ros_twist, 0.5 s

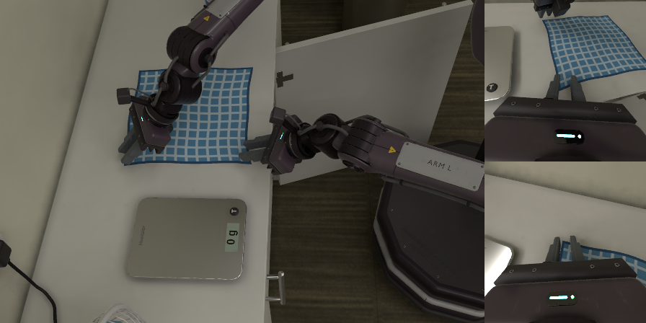R 699 -504 760, 64 -27 -72, -39 -92 0, 19. L 511 -328 762, 40 -72 -56, -87 -49 0, 20. Camera 898 213 1734, -31 -45 -84, -75 66 -8

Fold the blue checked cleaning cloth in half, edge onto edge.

right_twist: {linear: {x: 0.001, y: 0.001, z: -0.011}, angular: {x: 0.00, y: 0.00, z: 0.00}}
right_gripper: {position: 0.019}
left_twist: {linear: {x: 0.006, y: -0.005, z: -0.013}, angular: {x: 0.00, y: 0.00, z: 0.00}}
left_gripper: {position: 0.020}
